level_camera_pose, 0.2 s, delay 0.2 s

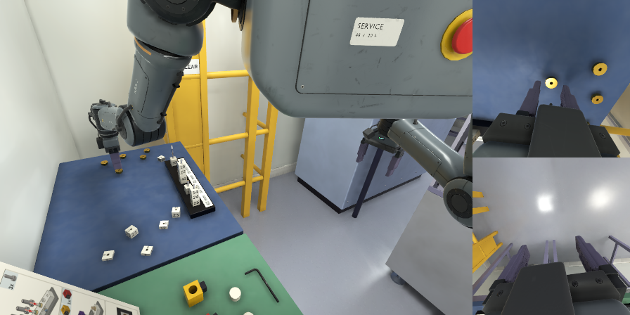R 492 403 675, 0 100 0, 56 0 -83, 94. L -460 490 783, 0 100 0, -47 0 88, 42. Base. Camera 538, 2 50 87, 100 -3 0
R623601419500600500556500417094 L385623446500600500453500588042 B500500500

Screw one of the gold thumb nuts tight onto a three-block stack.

L385629446500600500453500588042
